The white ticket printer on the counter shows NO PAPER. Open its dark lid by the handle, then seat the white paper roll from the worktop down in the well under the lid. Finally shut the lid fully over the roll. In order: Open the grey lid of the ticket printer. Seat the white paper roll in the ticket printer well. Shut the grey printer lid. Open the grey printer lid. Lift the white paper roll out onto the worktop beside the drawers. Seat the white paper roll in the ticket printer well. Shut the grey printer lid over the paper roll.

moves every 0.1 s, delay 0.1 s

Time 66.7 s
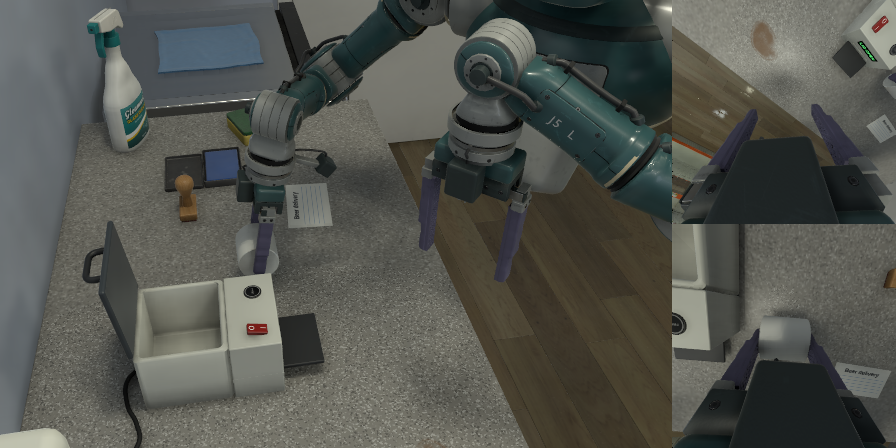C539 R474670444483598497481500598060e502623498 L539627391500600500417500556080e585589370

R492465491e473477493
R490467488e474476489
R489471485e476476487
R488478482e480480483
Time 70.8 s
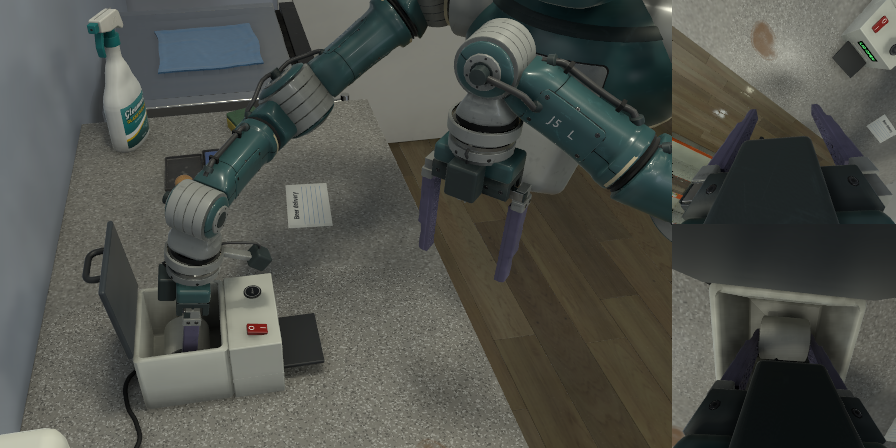C539 R454678403483598497481500598060e491611453 L539627391500600500417500556080e585589371

R500502500500500500509
hold
hold
hold
hold
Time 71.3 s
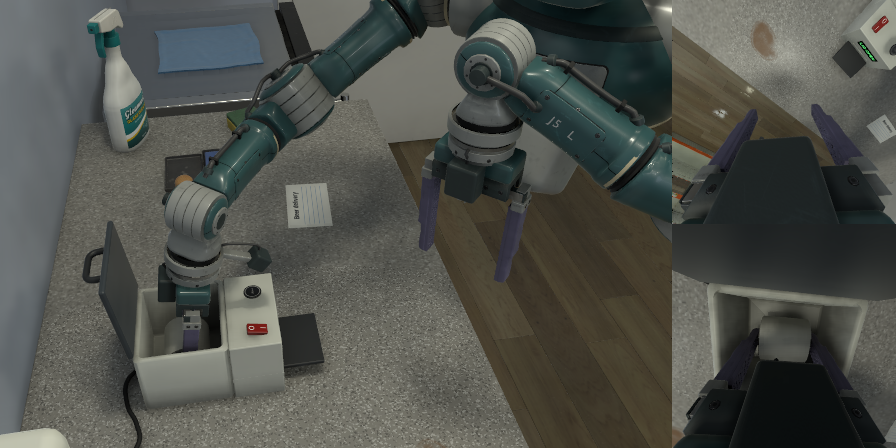C539 R454679403483599497481500598069e491611452 L539627391500600500417500556080e585589370

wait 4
R500496500
R500492499
R500488499
R500485500
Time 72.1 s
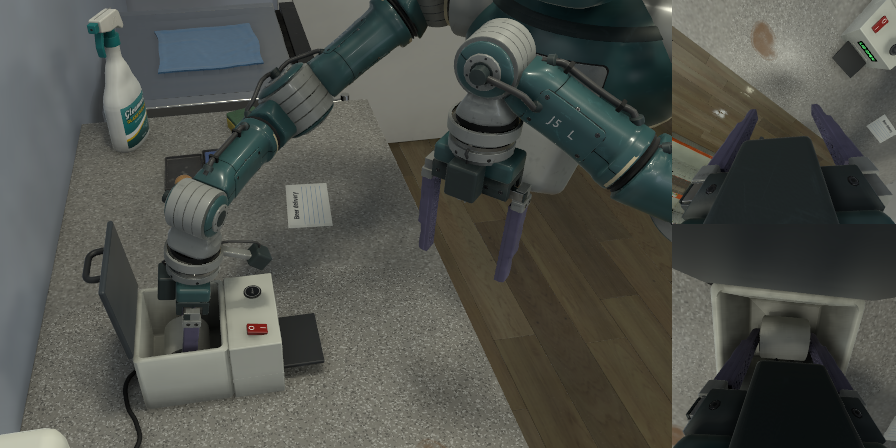C539 R454677403483599497481500598069e490610453 L539627391500600500417500556080e585589371

R500482500
R500479499
R500476499
R500474500500500500495
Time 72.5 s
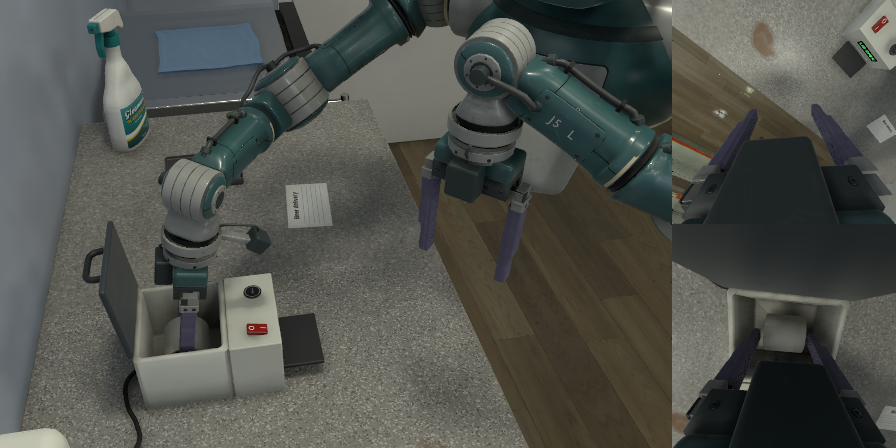C539 R454670402483598497481500598069e489609454 L539627391500600500417500556080e585589370

R501472500
R500472501500500500494
R499474501500498500500
R499476501500495501500
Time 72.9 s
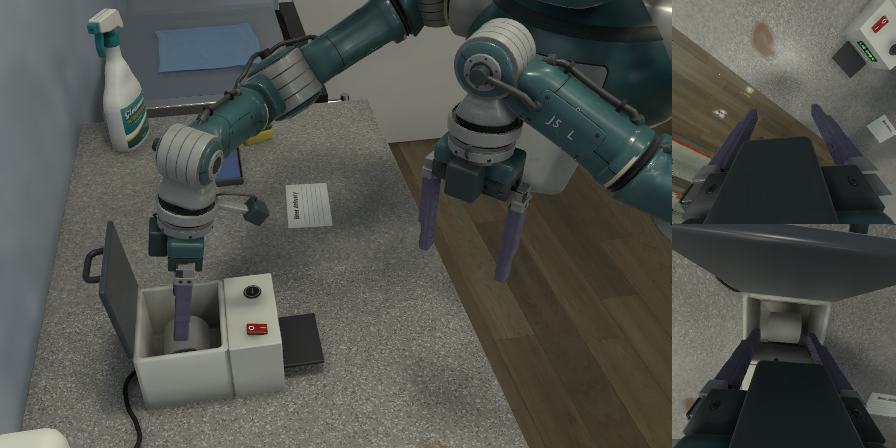C539 R454658402483598496481500598068e486605455 L539627391500600500417500556080e585589370

R499478501499492502494
R500479501499489502500
R499480501499485503494
R499481500498483503500e493492512
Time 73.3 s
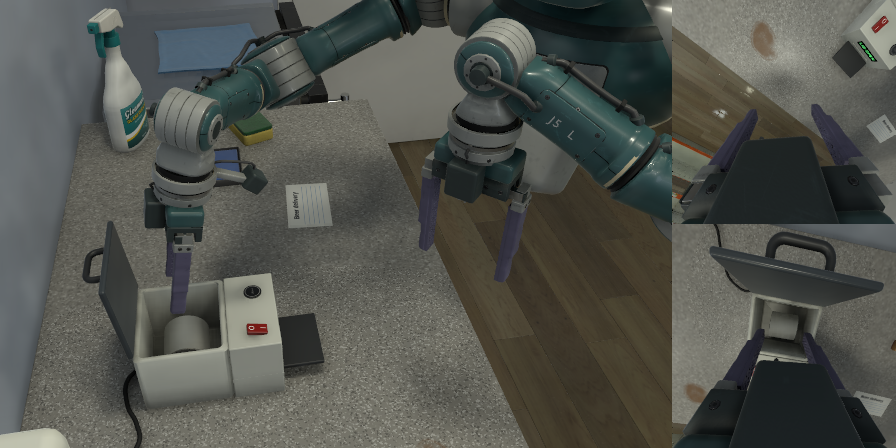C539 R454649403481598493471501596057e484603458 L539627391500600500417500556080e585589370

R499484501498482503494
R499485501498481503500
R499486501498480504494
R499487501498481504500
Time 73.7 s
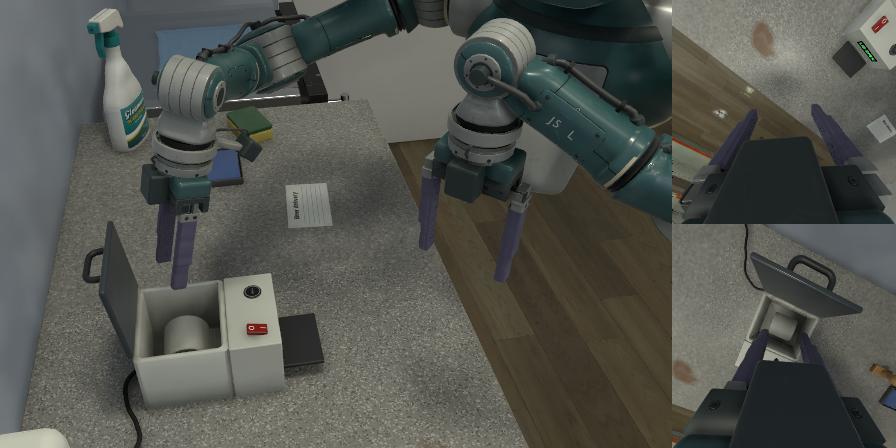C539 R453642403479597485447501585045e482600463 L539627391500600500417500556080e585589370

R499488501498482503494
R498488500498483503500
R498489500498484503494
R497490500498485502500
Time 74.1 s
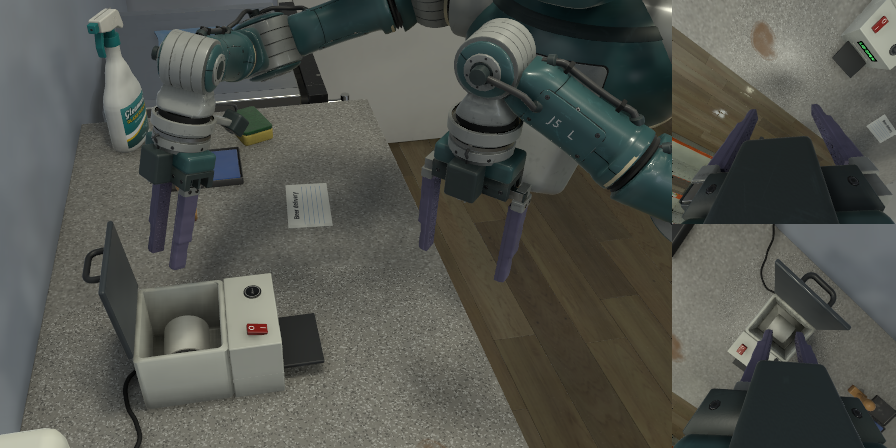C539 R453636403479595477426500568033e480598468 L539627391500600500417500556080e585589370

R496489501498485502495
R495489500497485502500
R494489501497485502497
R493490500497485502495
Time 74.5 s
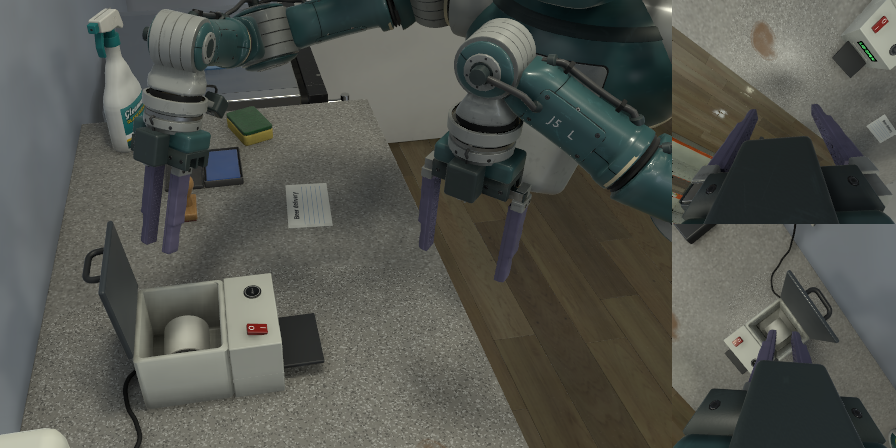C539 R451632404482593469413499550022e479596471 L539627391500600500417500556080e585589370

R492491500497485502500
R492492500497485502500
R491493500498485502500
R490494501498485503497
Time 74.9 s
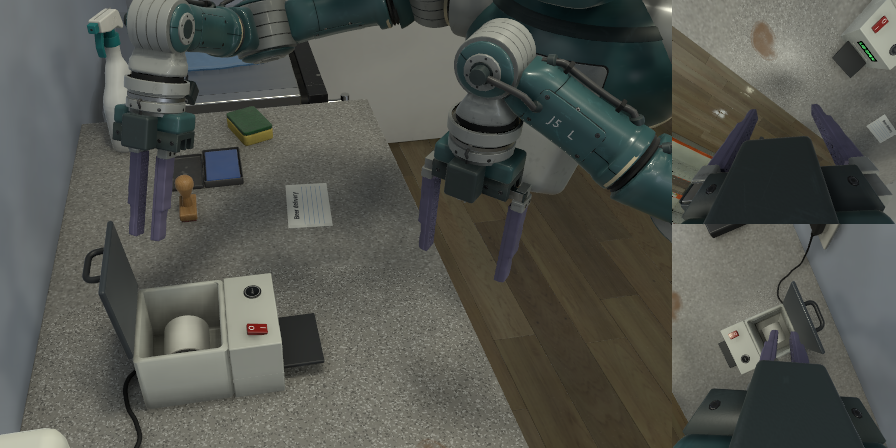C539 R448628404487591462404499530017e479594473 L539627391500600500417500556080e585589370

R489496500498485504500
R488497501498486505500
R488499500498486505500
R488500501498486505500
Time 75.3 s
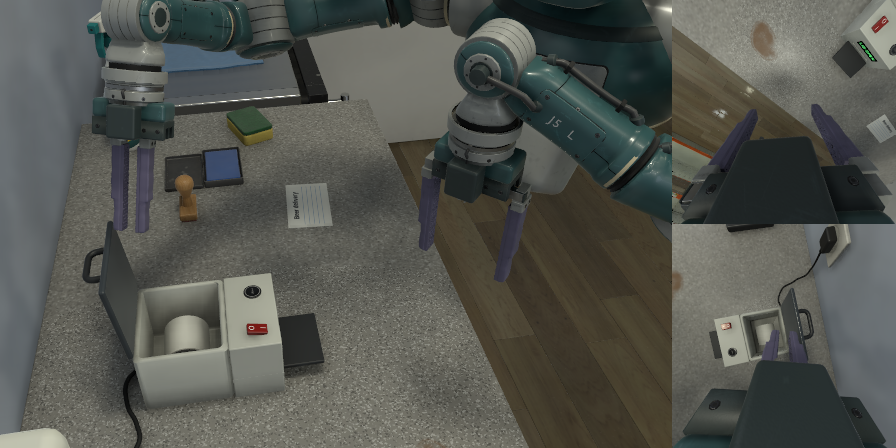C539 R444626404491590457401494509014e478593472 L539627391500600500417500556080e585589370

R487500500498487506500
R486500500498488506500
R486501499498490505500
R487501498498492503500
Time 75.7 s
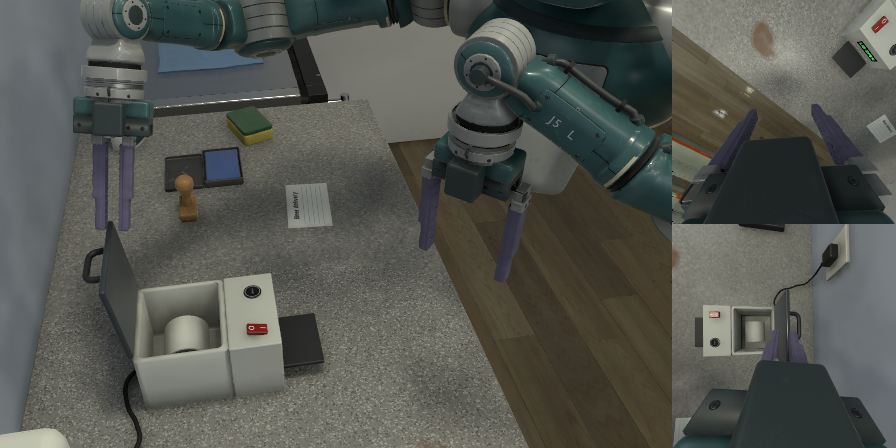C539 R438626404493588453401487490014e478592471 L539627391500600500417500556080e585589371

R489501498499496502500
R490501497500498502500
R491503497
R493505496
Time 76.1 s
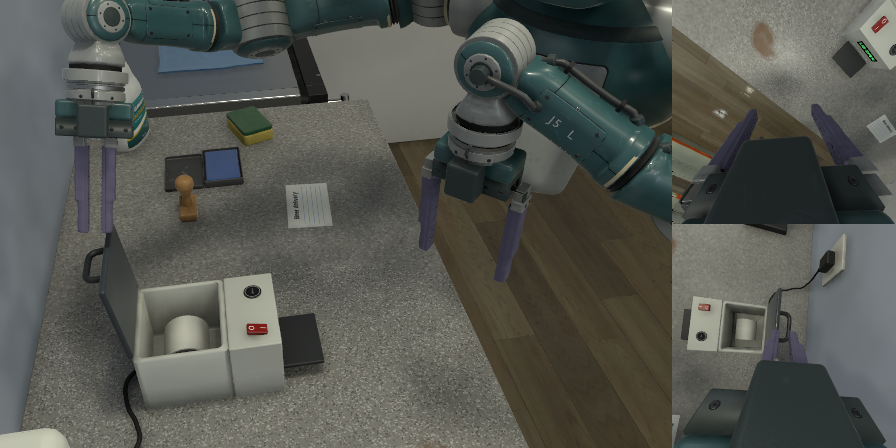C539 R433626403494587451403483482014e478590467 L539627391500600500417500556080e585589371

R496504497
hold
hold
hold
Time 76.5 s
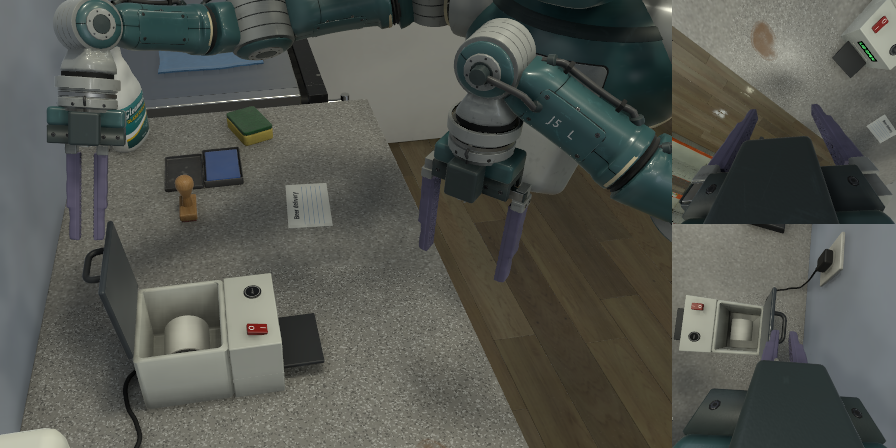C539 R432628402494587451403483482014e479589464 L539627391500600500417500556080e585589371

R499503499
R498505497
R498508495500500499500
R498509494
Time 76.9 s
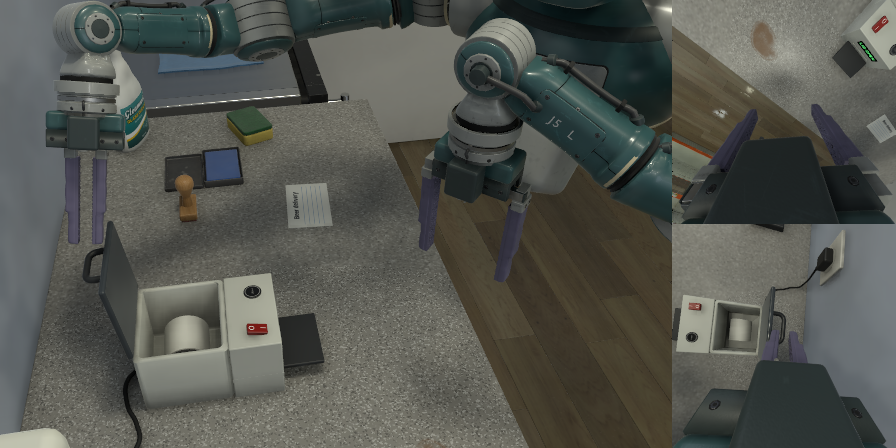C539 R431629401494587451403483482014e479589463 L539627391500600500417500556080e585589371

R498511493
R499512493
R499511493
R499511494
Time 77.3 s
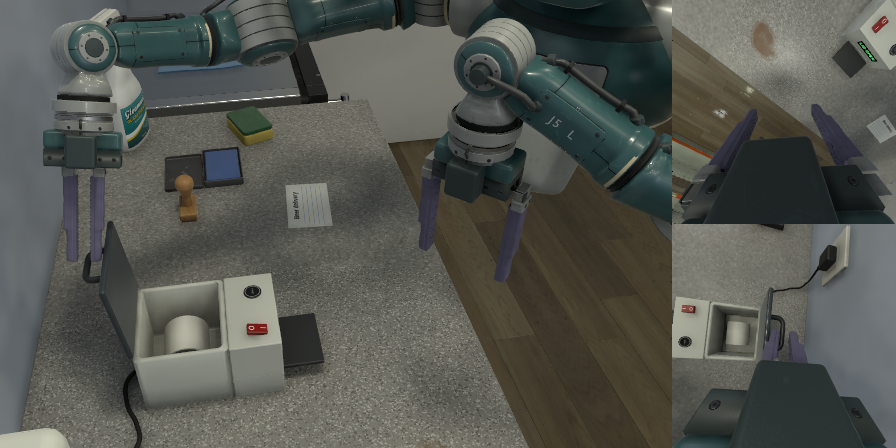C539 R431634398495587451403484482014e480588459 L539627391500600500417500556080e585589371

R499509495
R500507497
R500504498
hold
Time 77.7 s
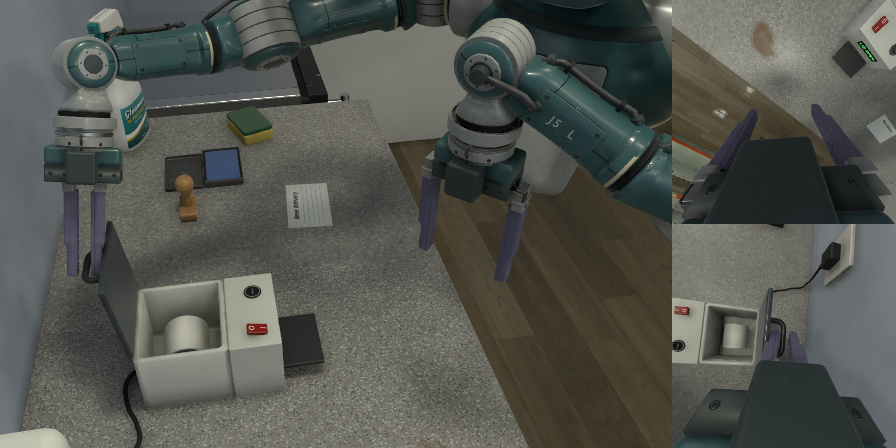C539 R430637397495587451403484482014e481588456 L539627391500600500417500556080e585589371

hold
R500500500501500500497
hold
hold
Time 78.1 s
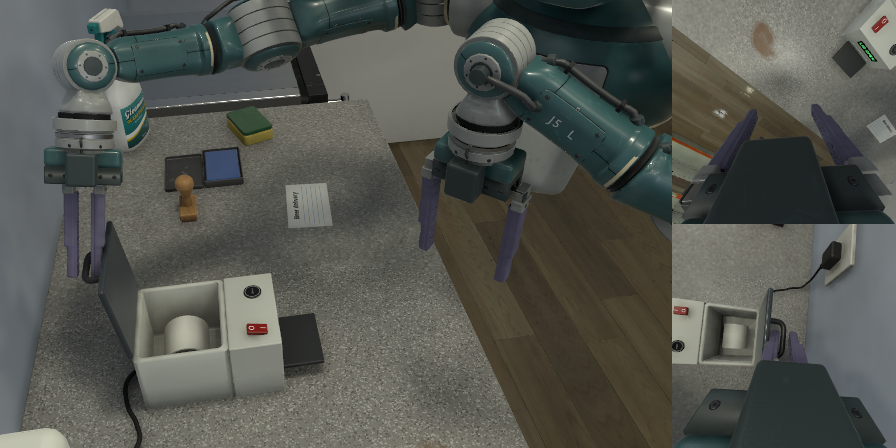C539 R430638397495587451403484482014e481588455 L539627391500600500417500556080e585589371

R500500500500500500497
hold
hold
hold
R500499500499500500497
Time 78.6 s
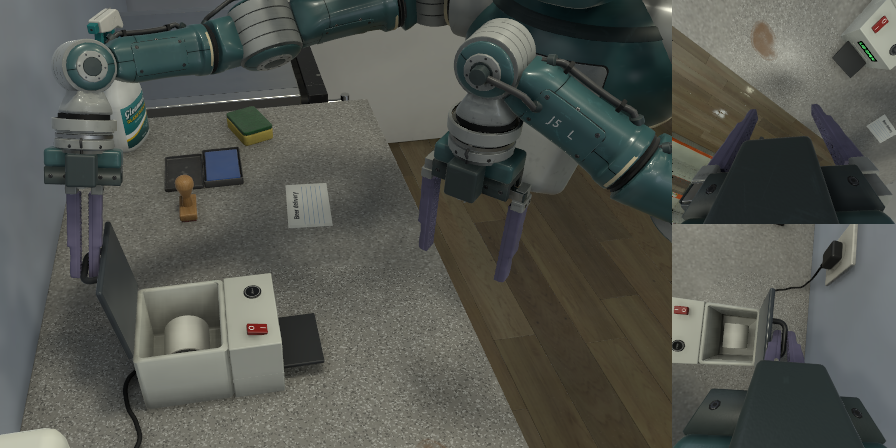C539 R430638397495587452403484482008e481588454 L539627391500600500417500556080e585589371

hold
hold
R499500500500501500500
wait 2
R501499500
R504499500499502500500
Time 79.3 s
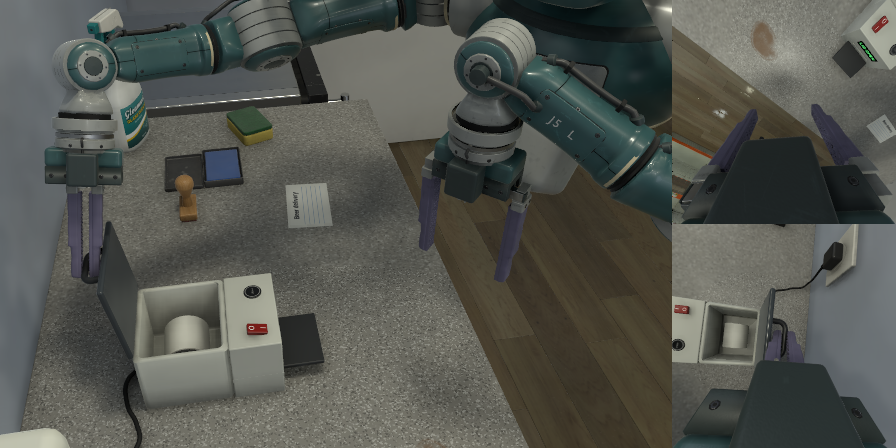C539 R431638397495587451403484481008e481588455 L539627391500600500417500556080e585589371

R507498501
R510497502499502500500
R512498502
R514498503499501500500
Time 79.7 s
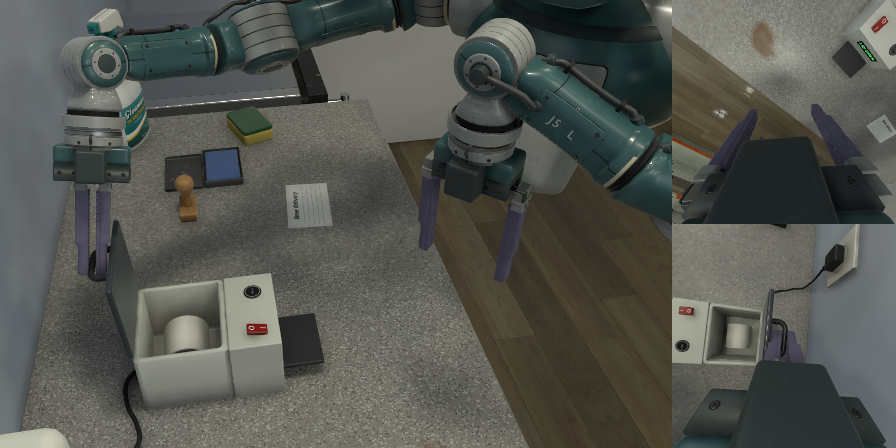C539 R433637397493587451403482482008e480593461 L539627391500600500417500556080e585589371

R516499503499501500500
R517500504499501500500
R518501504499501500500
R518503504499501500500
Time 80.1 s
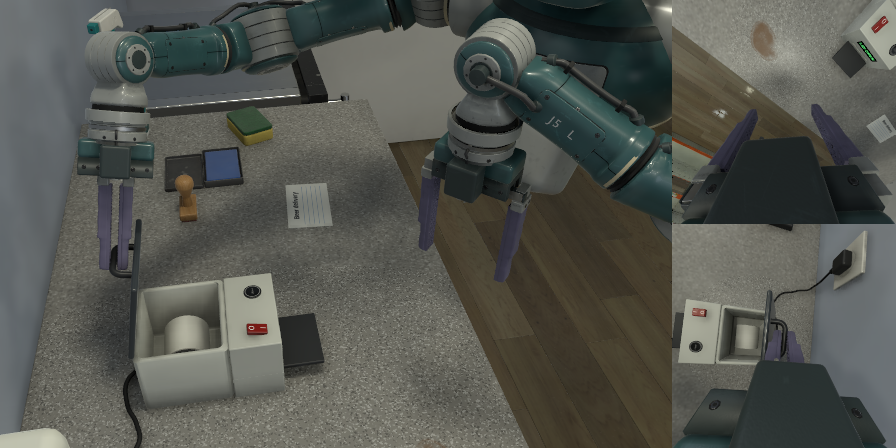C539 R440636398492587451404481482008e480597469 L539627391500600500417500556080e585589371

R518504503499501500500e501503520
R518506503499501500500
R518507503499502500500
R518509502499502501500
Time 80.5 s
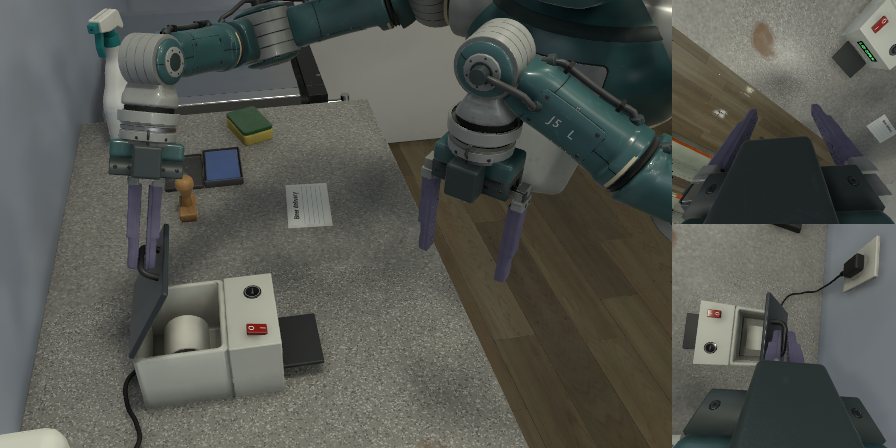C539 R447637400491586451404479481008e480598477 L539627391500600500417500556080e585589371

R517510502
R516511501499501500500
R515512501499501500500
R514512501499501501500
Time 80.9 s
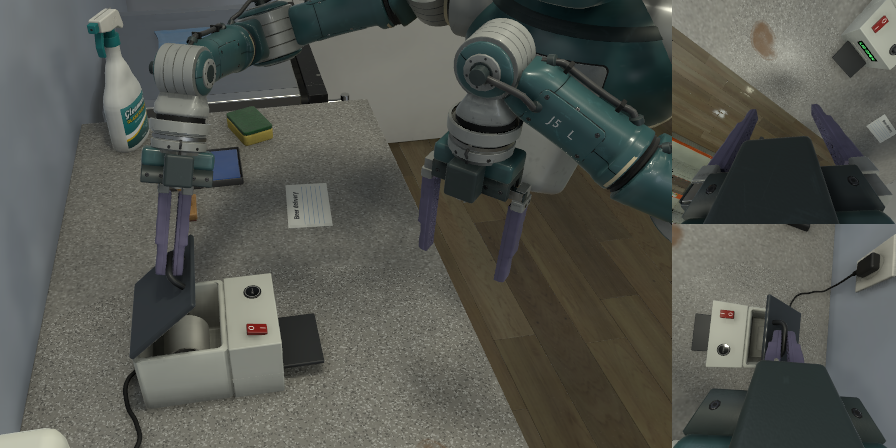C539 R454641401489586451404477482008e481600482 L539627391500600500417500556080e585589371

R513513501
R512514501
R510514500
R508513500
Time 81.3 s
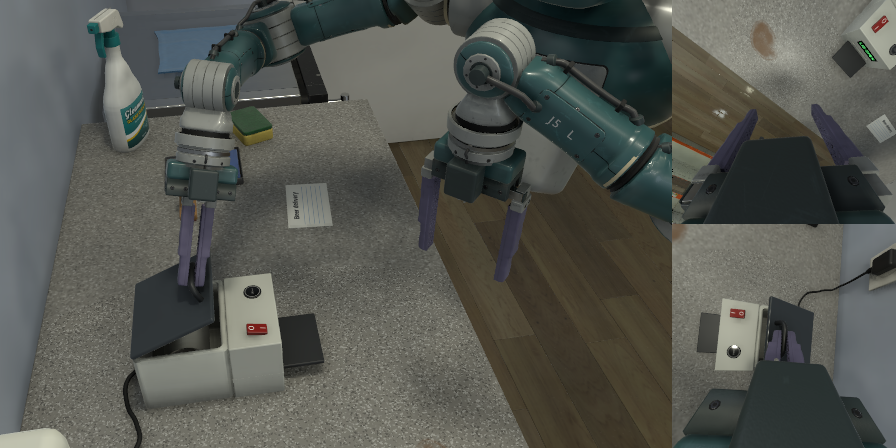C539 R460647402487586451405476482008e482601485 L539627391500600500417500556080e585589371

R507512500
R506511500
R504509500
R504508499
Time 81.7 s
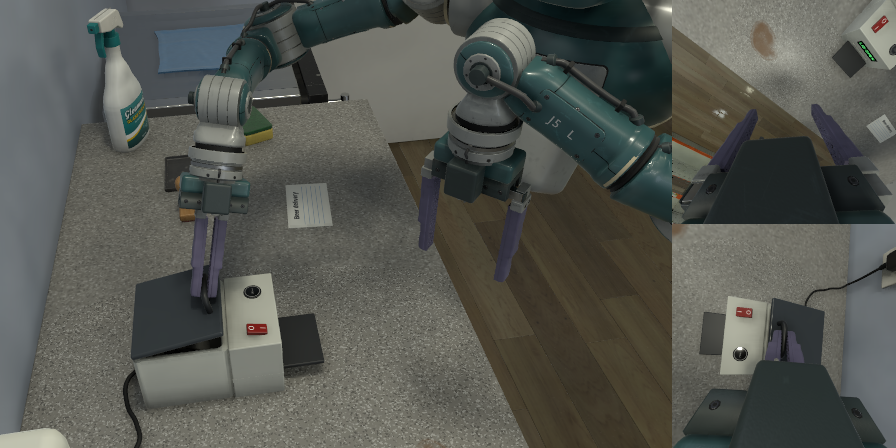C539 R463652402487586450405476483008e483603486 L539627391500600500417500556080e585589371

R503508499
R503507499
R503506499
R502504499
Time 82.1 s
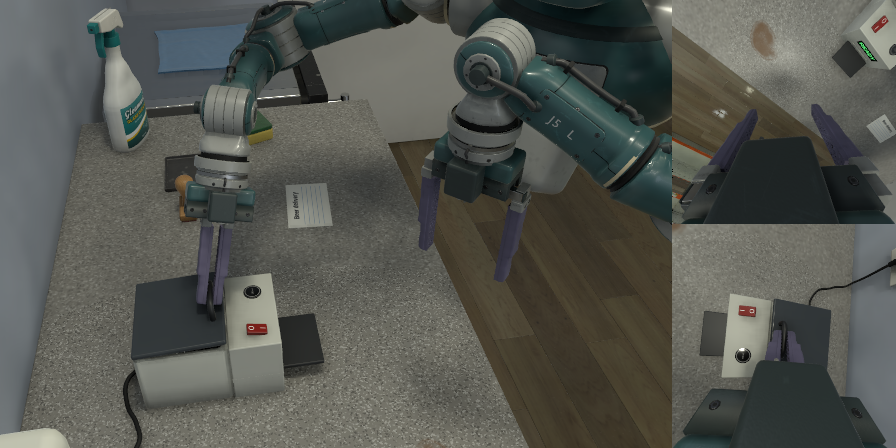C539 R464655403487586450405476483008e483604487 L539627391500600500417500556080e585589371

R502502498
hold
hold
R501500498499500500515
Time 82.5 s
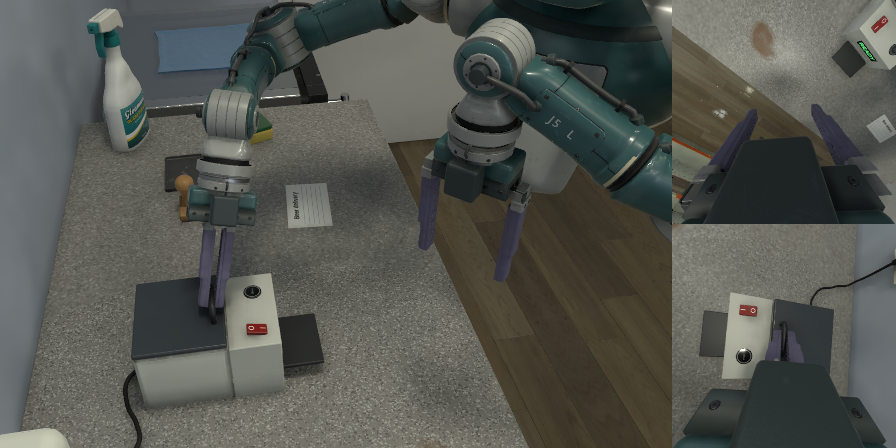C539 R464656403487586450405476483007e483604487 L539627391500600500417500556080e585589371

hold
hold
hold
hold
hold
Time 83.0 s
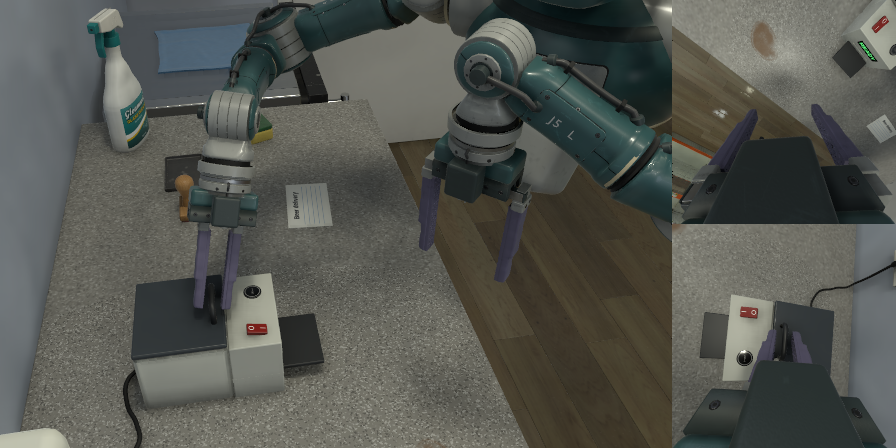C539 R465656402487586450405476483022e483605487 L539627391500600500417500556080e585589370

R500500501
R501496503
R501492506500500500505
R502487509
R503482511500500499528
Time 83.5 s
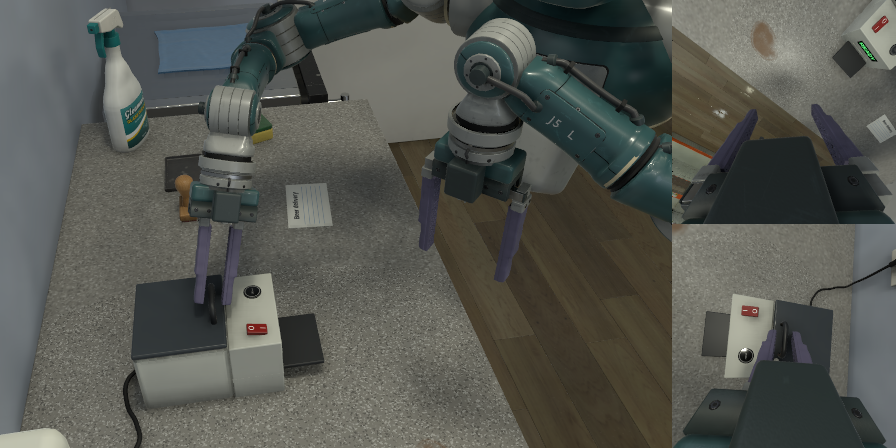C539 R465655403487585450405475483022e483603488 L539627391500600500417500556080e585589371

R503479512
R503478512500500500540
R504478513500500500540
R503478513500500500535
